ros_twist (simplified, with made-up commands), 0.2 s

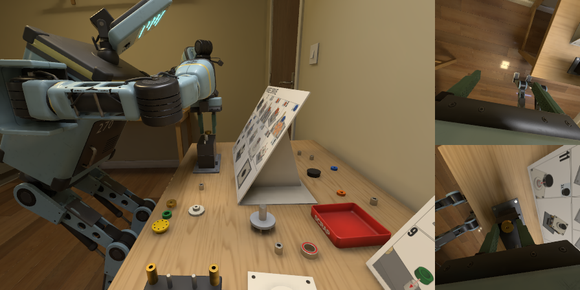R 485 -4 115, 1 -1 -100, 99 -11 1, 37. L 448 363 248, 0 0 -100, 0 -100 0, 110. Base. Camera 570 -757 297, -6 95 -30, 100 5 -5

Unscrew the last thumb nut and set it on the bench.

right_twist: {linear: {x: 0.000, y: 0.000, z: 0.000}, angular: {x: 0.00, y: 0.00, z: -1.12}}
right_gripper: {position: 0.037}
left_twist: {linear: {x: 0.000, y: 0.000, z: 0.000}, angular: {x: 0.00, y: 0.00, z: 0.00}}
left_gripper: {position: 0.110}
cmd_vel: {linear: {x: 0.000, y: 0.000}, angular: {z: 0.00}}
